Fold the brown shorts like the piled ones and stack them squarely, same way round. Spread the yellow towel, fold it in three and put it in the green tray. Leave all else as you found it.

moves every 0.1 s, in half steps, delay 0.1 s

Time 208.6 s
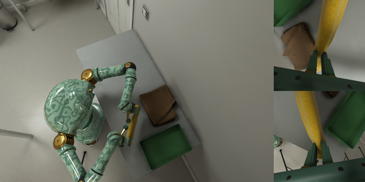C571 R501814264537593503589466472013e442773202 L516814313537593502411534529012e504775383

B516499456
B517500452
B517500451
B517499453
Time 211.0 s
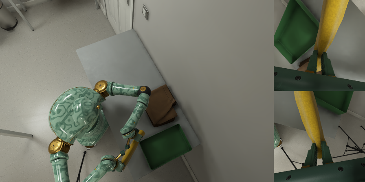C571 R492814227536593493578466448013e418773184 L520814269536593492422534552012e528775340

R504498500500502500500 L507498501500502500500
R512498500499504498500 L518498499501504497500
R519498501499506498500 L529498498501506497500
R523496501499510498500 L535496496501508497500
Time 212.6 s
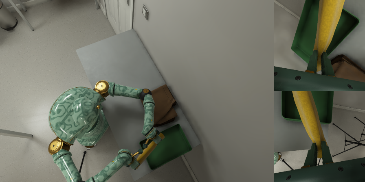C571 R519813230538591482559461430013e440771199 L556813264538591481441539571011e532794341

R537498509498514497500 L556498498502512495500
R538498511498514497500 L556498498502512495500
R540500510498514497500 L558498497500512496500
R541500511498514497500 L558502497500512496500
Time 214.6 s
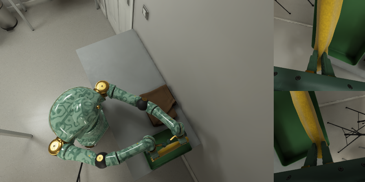C571 R551816240536588468529457415013e464777234 L597816261535588468471543586011e527793325

hold
hold
hold
hold
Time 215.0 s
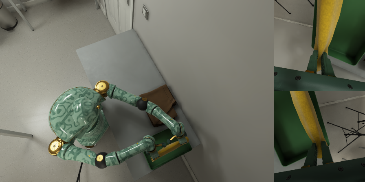C571 R551817240536588468529457415013e464777234 L597816261535588468471543586011e527793325

hold
hold
hold
hold
R499500494 L504502500499500498500
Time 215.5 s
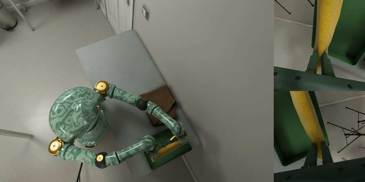C571 R551817240536588468529457415013e464777234 L597816261535588468471543586011e527793325

R503506489497502499500 L506506494
R506512485495502498500 L507512487496500498500
R506516483495502498500 L506516483495500496500
R507522480494502497500 L507522480494500494500
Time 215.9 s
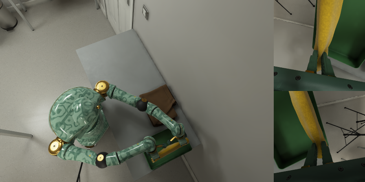C571 R553819237536587466529455416013e465779235 L598819258535587466472545585011e527793323

R509526479494502497500 L509526479493502495500
R508528482494502497500 L508528482493502495500
R505532488494502497500 L506530485494502497500
R503532489494502497500 L503532489495502496500
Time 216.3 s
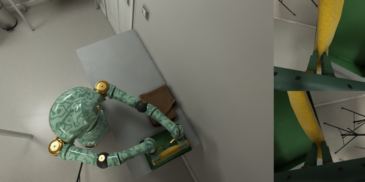C571 R555825234537585462527451417013e465782234 L600825254537585462474549583011e527796322

R502534492 L502530492
R502530495 L502530495497500499500
R500526496499500498500 L501526497
R499518498 L499520498
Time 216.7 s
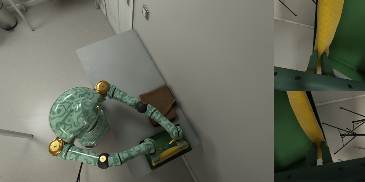C571 R556833232538583460526449418013e466787232 L601833252538583460474551582011e527802322

R497512499 L500512500499500498500
R497506499 L498506501
hold
R498498501
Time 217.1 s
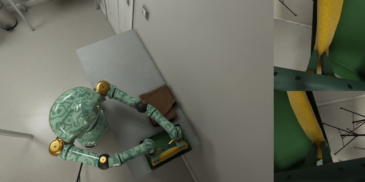C571 R556835231538583460526449418013e466788232 L601835252538583459475552582011e527804323

hold
hold
R498498501
hold
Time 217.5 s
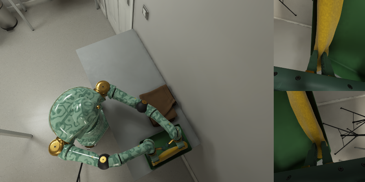C571 R556835232538583460526449418013e466788232 L601835252538583459475552582011e527804323

hold
R497502502 L499502503
R496506505503500501500 L498506504503500501500
R497512506505500502500 L497512506506498503500
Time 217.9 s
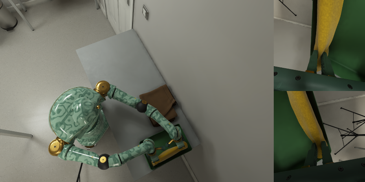C571 R555836232538584461526450418013e466788231 L600836252538583460474551582011e527804323

R495516507506498503500 L496514509508498502500
R493518511509498504500 L493518513509498504500
R493518516512498505500 L492520518512498505500
R492518518513498507500 L492518518515496506500
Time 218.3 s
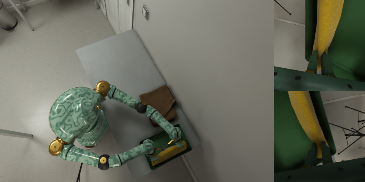C571 R554840234536587467529456415013e466790231 L599840255536587466472544585011e526804322

R490518519513496507500 L490518519516496507500
R488518519515496506500 L489516520515496506500
R489516520515498506500 L489516520513496507500
R489516520513498507500 L489516522513498507500
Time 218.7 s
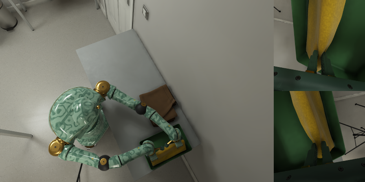C571 R553844238532592477532466412013e466793230 L598844259532592477467534588011e525803319

R489518520513498507500 L489516520513498507500
R489518520513496507500 L489518520513496507500
R489516520513496507500 L489516522513496507500
R489514520512498505500 L489514522512498505500
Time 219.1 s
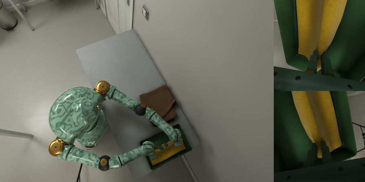C571 R550849243528595486536476410013e466795229 L596848263528595486464524590011e524803317

R490512519509498504500 L490512519511498503500
R492510514506498503500 L492510514508498502500
R494506510506500503500 L494506510505498502500
hold
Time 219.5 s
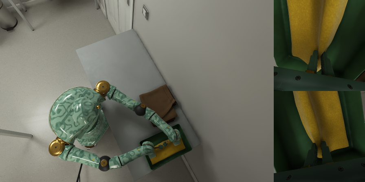C571 R549851246526596492537482409013e466797229 L594851266526596492463518591011e524804318

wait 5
R497498499
hold
hold
hold
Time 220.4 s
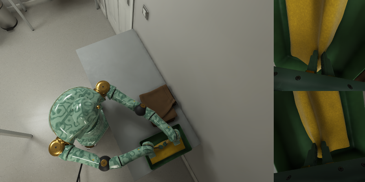C571 R549851246526596492537483409013e466797228 L594851266526596492463517591011e524804318

L498498501501500502500
R498500501503498501500 L498498504
R497500502 L498498504504498500500
R498500504505500502500 L498500505505498502500
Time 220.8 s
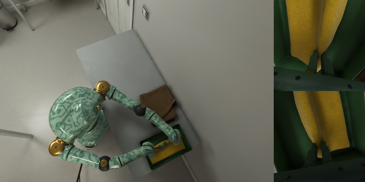C571 R549851246526596494538484409013e466797228 L594851267525596493462516591011e524804317

R498498504505500502500 L496500505505500502500
R496498505505498502500 L496498505504500500500e484484477
R497498506505498502500 L498500505504498500500e486486483
R498498504505500502500 L497498502
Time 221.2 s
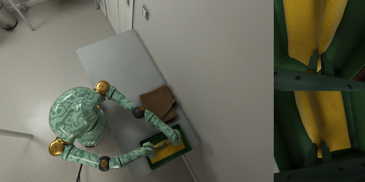C571 R549851247525597498539488409013e466797228 L593851268525597497461513591011e520799311

R498500504506500503500 L498498504504500500500
R498500505508498502500 L498496508504500500500e504506507
R497500506 L497496506e505506509
R498498504504500500500 L498498504502498499500e505502504
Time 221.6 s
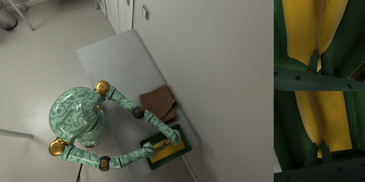C571 R548852248523597502540492409013e466798228 L593851269525597499461511592011e521800312

R498498504504500502500 L498500504e503502501
R497500502504498502510 L498498504503500501510e503504505
R497500506503498501507 L497498506501500502500e513514518
R495498507500500500507 L495498507500500500509e521524534
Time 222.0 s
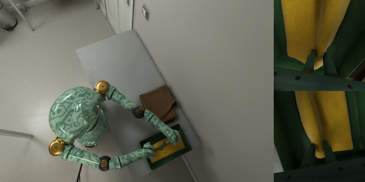C571 R548852249522597505541495409020e466799228 L593851269525597501461509592021e522802313

R494496510 L494498510e521526537
R494498510500500500510 L493498513500500500510e515522531
R494500510 L494500510e512518525
R494500510500500500510 L494500510500500500510
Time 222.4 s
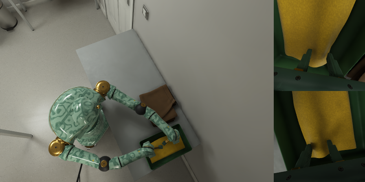C571 R547852251522597505541495409041e465798228 L592851271525597501461509592040e526807321

R494498510 L493498513
R494496510 L493498511
R495498507 L495500507
hold
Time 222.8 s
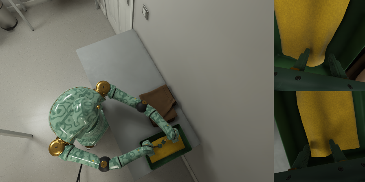C571 R546851253522597504541495409051e465798227 L591851273525597501461509592050e527809325

hold
hold
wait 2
L499498498
hold
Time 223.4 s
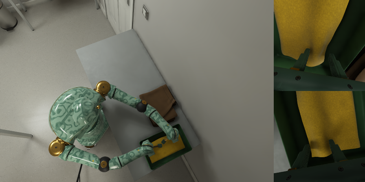C571 R546852253522597505541495409051e465798227 L591851273525597501461509592050e527809325

hold
hold
R499496498500500500497 L501496497
R501496497500500500495 L503494494500500500496
R502494495 L503494489
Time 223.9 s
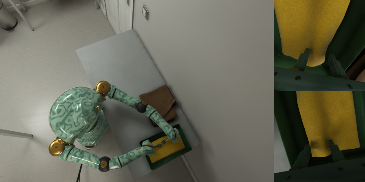C571 R546851252522597505541495409046e465798227 L592851272525597501461509592046e527808323

R502496495502500499497 L504496486502498499496
R502496495503500501500 L505496488503498498500
R500498496 L503496489503500498500
R499500498 L502500495e475472456
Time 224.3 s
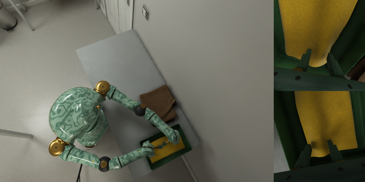C571 R547851251522597506541496409043e465798228 L593851270525597503460508591042e523802314

R499506498 L501504497e479478466
R500512500 L499512498
R500518500 L500516500
R500516500 L500516500e505516509
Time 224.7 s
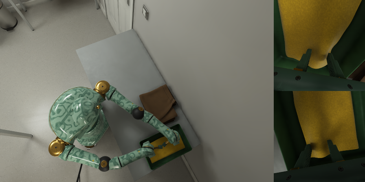C571 R547854251522597506541496409043e466799228 L593853269525597503460508591042e520800310

R498516501 L497516499e507518512
R498514501 L498514501e505514509
R498510501 L499510503e503510505
R500506500 L499506503500500500500e502506503
